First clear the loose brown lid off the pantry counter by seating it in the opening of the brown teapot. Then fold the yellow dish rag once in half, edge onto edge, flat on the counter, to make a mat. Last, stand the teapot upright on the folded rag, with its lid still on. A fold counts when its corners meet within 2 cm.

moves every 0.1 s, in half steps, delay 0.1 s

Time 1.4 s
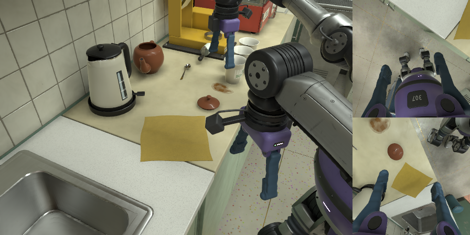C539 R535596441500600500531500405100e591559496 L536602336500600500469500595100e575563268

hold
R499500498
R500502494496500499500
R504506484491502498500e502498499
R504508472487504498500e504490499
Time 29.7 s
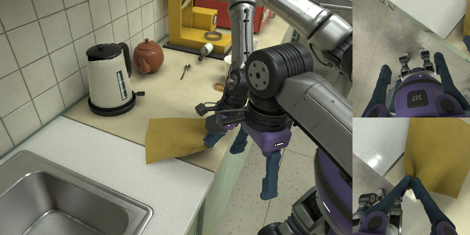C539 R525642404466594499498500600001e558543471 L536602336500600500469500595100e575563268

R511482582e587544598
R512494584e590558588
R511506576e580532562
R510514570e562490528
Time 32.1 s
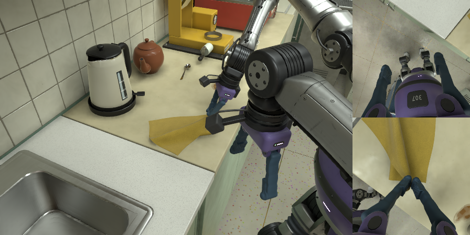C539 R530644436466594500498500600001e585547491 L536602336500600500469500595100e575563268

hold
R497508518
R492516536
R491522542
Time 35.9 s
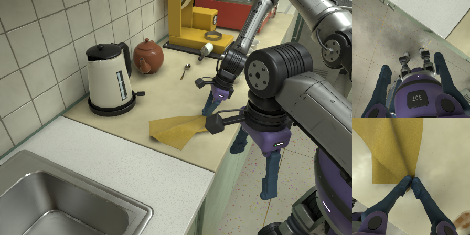C539 R527653447466594500498500600001e586547491 L536602336500600500469500595100e575563268

hold
hold
hold
hold
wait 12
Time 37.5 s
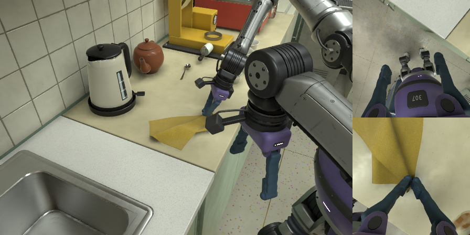C539 R527653447466594500498500600001e586547491 L536602336500600500469500595100e575563268

hold
hold
hold
hold
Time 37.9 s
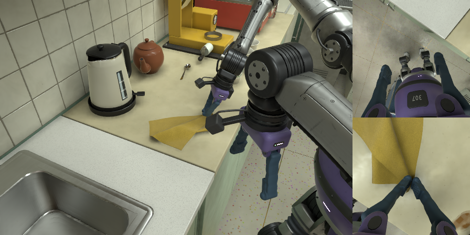C539 R527653447466594500498500600001e586547491 L536602336500600500469500595100e575563268

hold
hold
hold
hold
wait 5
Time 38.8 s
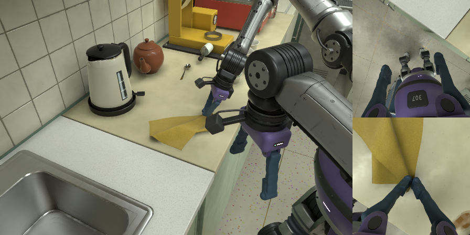C539 R527653447466594500498500600001e586547491 L536602336500600500469500595100e575563268

hold
hold
hold
hold
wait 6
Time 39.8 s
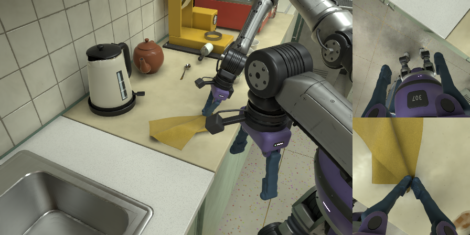C539 R527653447466594500498500600001e586547491 L536602336500600500469500595100e575563268

hold
hold
hold
hold
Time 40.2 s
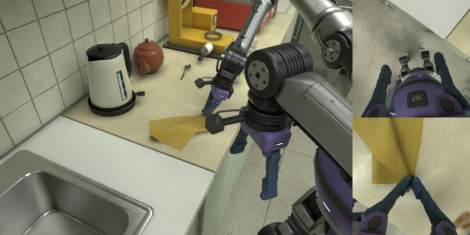C539 R527653447466594500498500600001e586547491 L536602336500600500469500595100e575563268

hold
hold
hold
hold
hold
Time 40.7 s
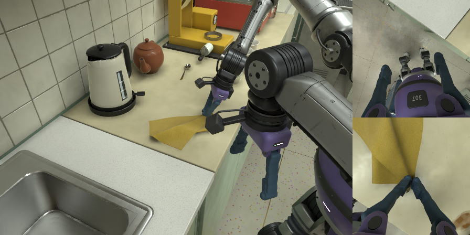C539 R527653447466594500498500600001e586547491 L536602336500600500469500595100e575563268

hold
hold
hold
hold
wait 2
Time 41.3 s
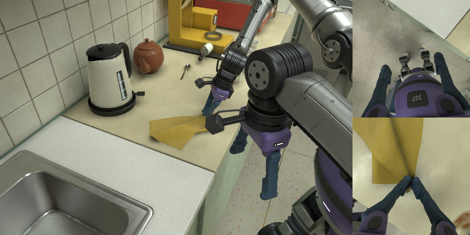C539 R527653447466594500498500600001e586547491 L536602336500600500469500595100e575563268

hold
hold
hold
hold
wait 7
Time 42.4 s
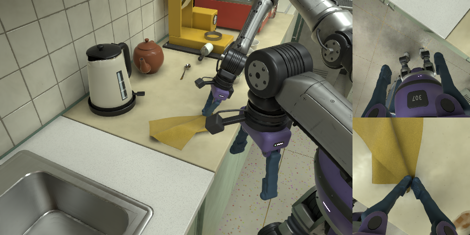C539 R527653447466594500498500600001e586547491 L536602336500600500469500595100e575563268

hold
hold
hold
hold
hold
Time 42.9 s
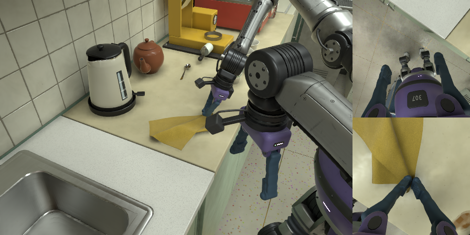C539 R527653447466594500498500600001e586547491 L536602336500600500469500595100e575563268

hold
hold
hold
hold
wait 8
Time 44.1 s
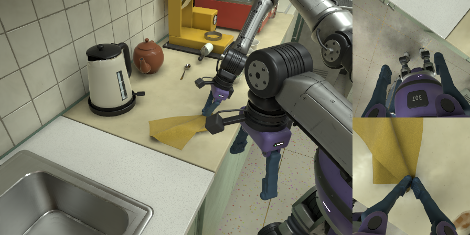C539 R527653447466594500498500600001e586547491 L536602336500600500469500595100e575563268

hold
hold
hold
hold
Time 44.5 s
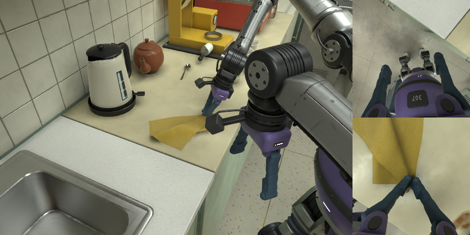C539 R527653447466594500498500600001e586547491 L536602336500600500469500595100e575563268

hold
hold
hold
hold
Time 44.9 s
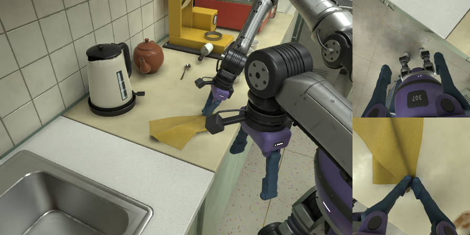C539 R527653447466594500498500600001e586547491 L536602336500600500469500595100e575563268

hold
hold
hold
hold
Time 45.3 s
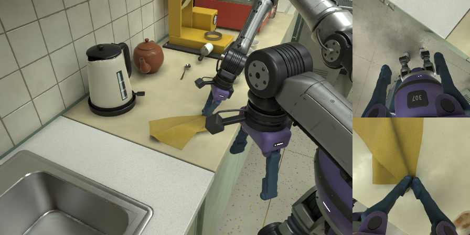C539 R527653447466594500498500600001e586547491 L536602336500600500469500595100e575563268

hold
hold
hold
hold
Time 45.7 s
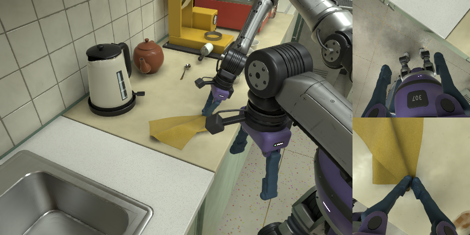C539 R527653447466594500498500600001e586547491 L536602336500600500469500595100e575563268

hold
hold
hold
hold
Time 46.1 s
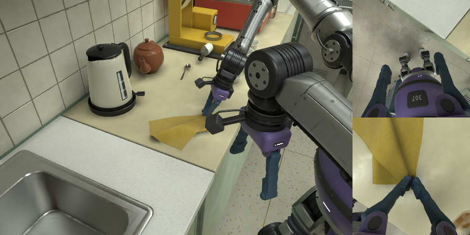C539 R527653447466594500498500600001e586547491 L536602336500600500469500595100e575563268

hold
hold
hold
hold
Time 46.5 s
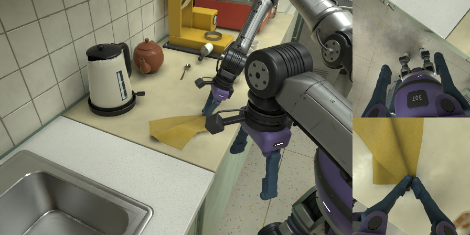C539 R527653447466594500498500600001e586547491 L536602336500600500469500595100e575563268

hold
hold
hold
hold
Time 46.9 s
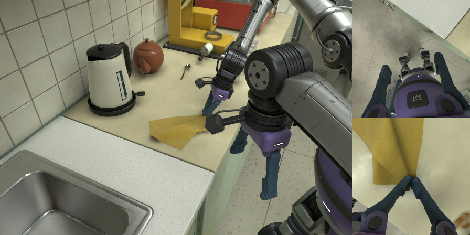C539 R527653447466594500498500600001e586547491 L536602336500600500469500595100e575563268

hold
hold
hold
hold
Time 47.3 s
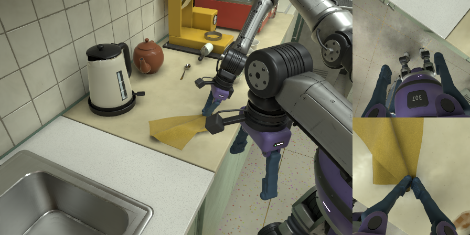C539 R527653447466594500498500600001e586547491 L536602336500600500469500595100e575563268

hold
hold
hold
hold
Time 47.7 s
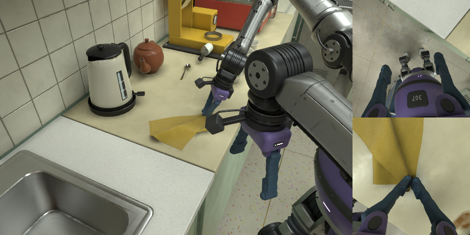C539 R527653447466594500498500600001e586547491 L536602336500600500469500595100e575563268

hold
hold
hold
hold
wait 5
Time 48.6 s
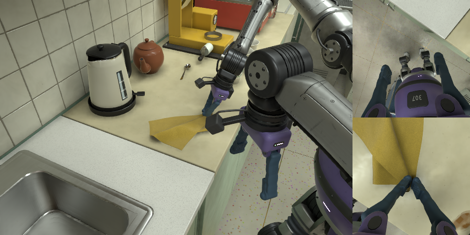C539 R527653447466594500498500600001e586547491 L536602336500600500469500595100e575563268

hold
hold
hold
hold
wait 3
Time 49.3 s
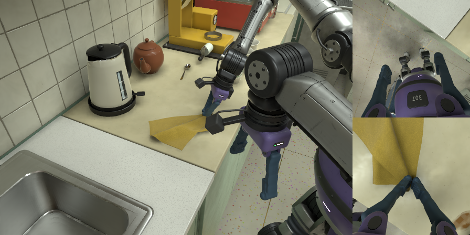C539 R527653447466594500498500600001e586547491 L536602336500600500469500595100e575563268

hold
hold
hold
hold
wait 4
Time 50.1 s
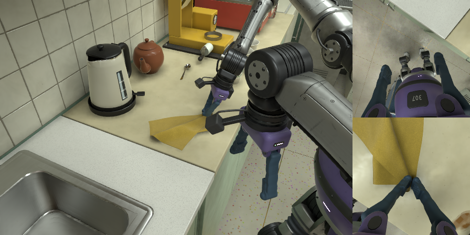C539 R527653447466594500498500600001e586547491 L536602336500600500469500595100e575563268

hold
hold
hold
R500502500500500500511
hold
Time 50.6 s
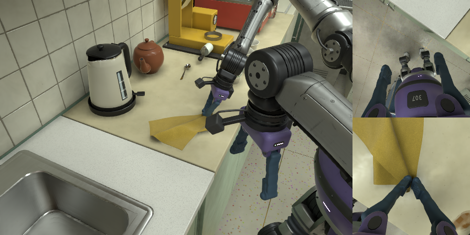C539 R527653447466594500498500600001e586547491 L536602336500600500469500595100e575563268

R500500500
hold
hold
R498500509
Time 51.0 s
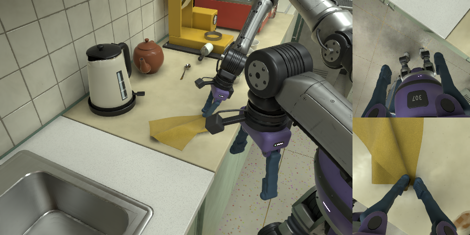C539 R527653447466594500498500600012e586547491 L536602336500600500469500595100e575563268

R496498524
R496482530
R496456528
R493442510499494498500e518434468
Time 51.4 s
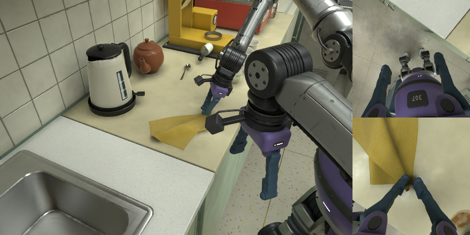C539 R527650451466594500498500600012e588538487 L536602336500600500469500595100e575563268

R487440483501484498500
R479458462501474498500
R475484449501466496500
R471500442499462496500
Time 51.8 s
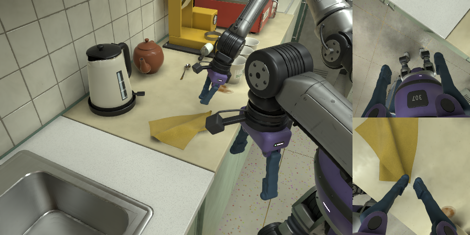C539 R523639447468595496484499599012e587532483 L536602336500600500469500595100e575563268

R470504440499462498500
R472502439500464500500
R472502439498464501500e461534501
R470502438498462501500
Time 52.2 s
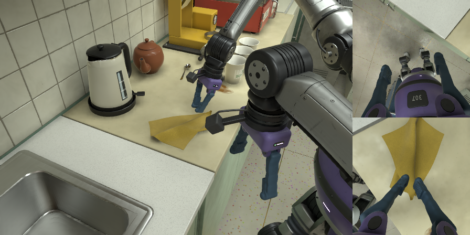C539 R517640433472595487457499590012e578540484 L536602336500600500469500595100e575563268

R470502438499462502500
R467508435497466503500
R462518428497470503500e434510459
R466526433497478503500e433500447
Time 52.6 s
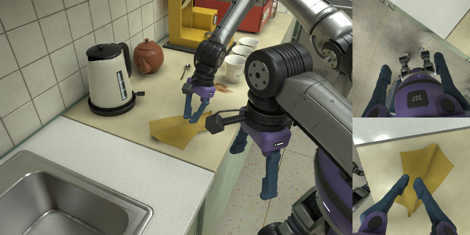C539 R509641419476595479434500575012e566545479 L536602336500600500469500595100e575563268

R472530448
R483522471499498502500
R495508489
R499500498
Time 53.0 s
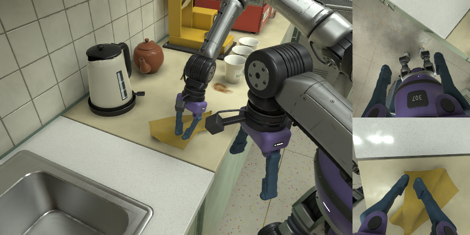C539 R505646410476594476429500570012e558544471 L536602336500600500469500595100e575563268

hold
R501500502500500500519
R498508494501500502500
R497520482504500505500
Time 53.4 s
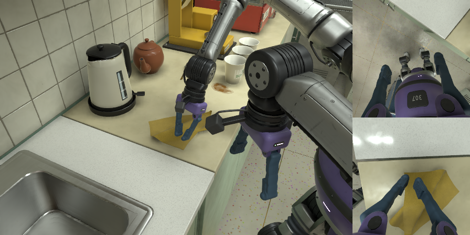C539 R505646409476594476429499570012e557544470 L536602336500600500469500595100e575563268

R498528480506502507500
R499528488
R499520498
R501510502
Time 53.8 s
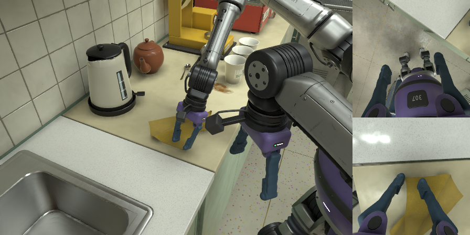C539 R504652406473594479429495571031e552544464 L536602336500600500469500595100e575563268

R500502500
hold
hold
R500502500
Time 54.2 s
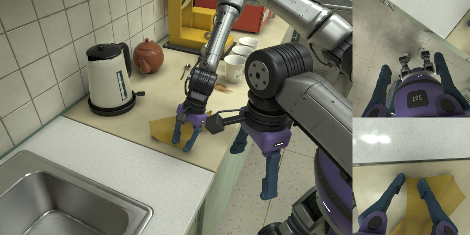C539 R504653406472594479429495571031e552544464 L536602336500600500469500595100e575563268

R500504500
R500506500
R500508500
hold
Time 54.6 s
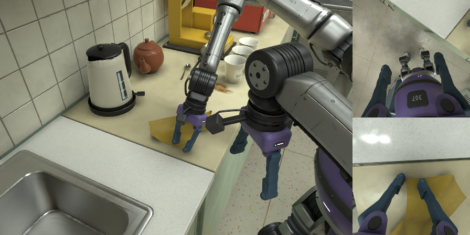C539 R504653406472594479429495571031e551544464 L536602336500600500469500595100e575563268

hold
R500508500500500500469
hold
hold
R499506502
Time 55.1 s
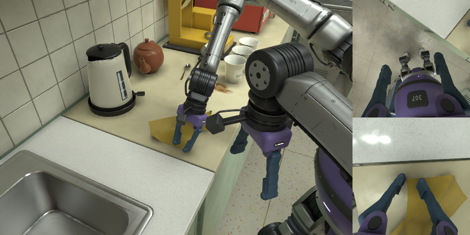C539 R505654406473594479429495570008e551544464 L536602336500600500469500595100e575563268

hold
R499504502
hold
hold
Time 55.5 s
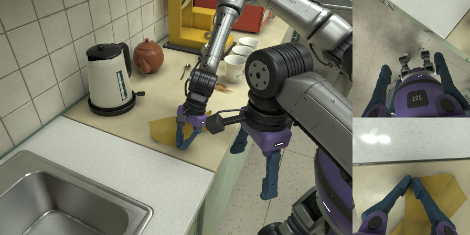C539 R504654406472594479429495570001e551545464 L536602336500600500469500595100e575563268

R500506500
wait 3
R501508502
hold
hold
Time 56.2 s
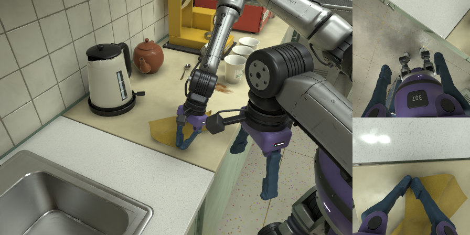C539 R504654406472594479429495570001e551545463 L536602336500600500469500595100e575563268

R495486510500504500500
R487462520500510500500
R480448533498518501500
R475444543498524501500
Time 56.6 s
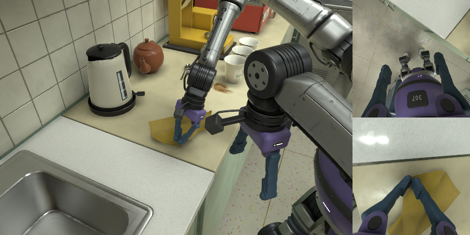C539 R502647410470594481435495576001e556542468 L536602336500600500469500595100e575563268

R469456553496528501500
R465470558496532501500
R464484562497534503500
R461492561497534505500
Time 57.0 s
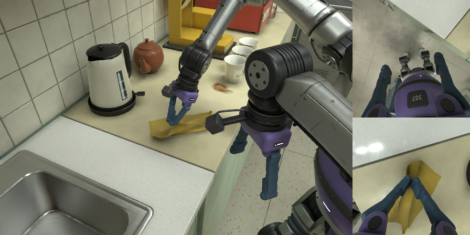C539 R494640423465593485454497589001e562542474 L536602336500600500469500595100e575563268

R463504561497534503500
R465514560495532504500e499508504
R468526555495530506500e494510502
R472528546497524505500e492514500
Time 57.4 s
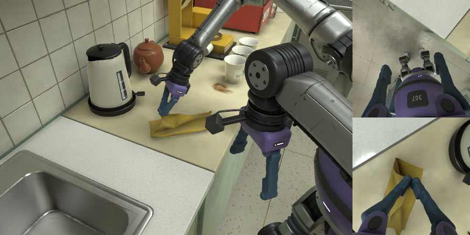C539 R487642436459591491477499597001e563544476 L536602336500600500469500595100e575563268

R485518527499514502500
hold
R500500500
hold
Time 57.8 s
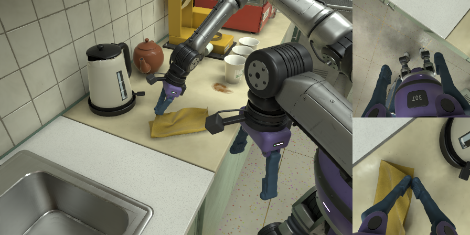C539 R485645439458590493483500599001e562546476 L536602336500600500469500595100e575563268

hold
hold
hold
hold
hold
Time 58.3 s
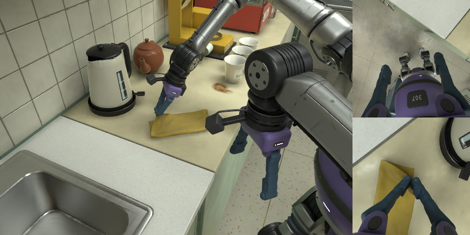C539 R485645439458590493483500599001e562546476 L536602336500600500469500595100e575563268

hold
hold
hold
hold
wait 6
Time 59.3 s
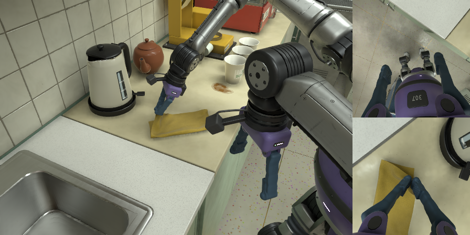C539 R485645439458590493483500599001e562546476 L536602336500600500469500595100e575563268

hold
hold
R485508500500502500500
R471516500498506501500
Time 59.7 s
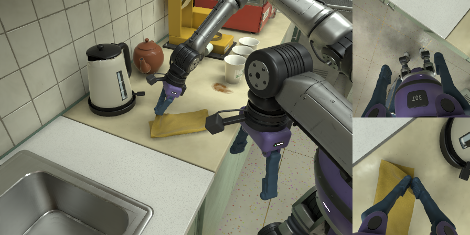C539 R484645439458590493483500599001e561546475 L536602336500600500469500595100e575563268

R463522502498506501500
R466524504499506502500
R478524504
R488522503
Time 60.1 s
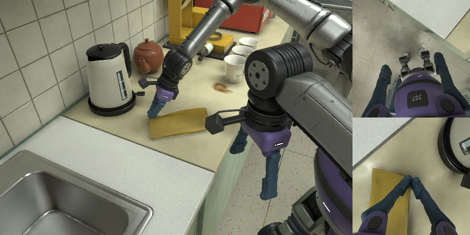C539 R477650440457590494488500599001e555549471 L536602336500600500469500595100e575563268

R497514503
R498504501
hold
R500500500
hold
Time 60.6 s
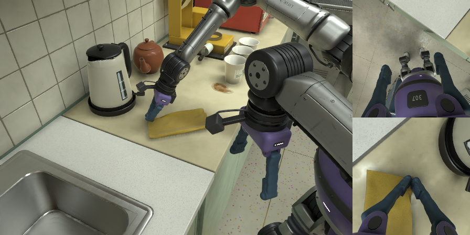C539 R476653440457590494487500599001e554550471 L536602336500600500469500595100e575563268

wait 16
R500500500500502500512
hold
hold
hold
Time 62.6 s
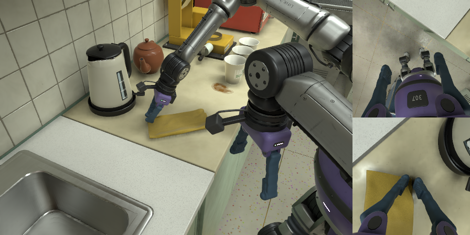C539 R476653440457590495488500599013e554550471 L536602336500600500469500595100e575563268

hold
R499500511
R498498521
R498488528
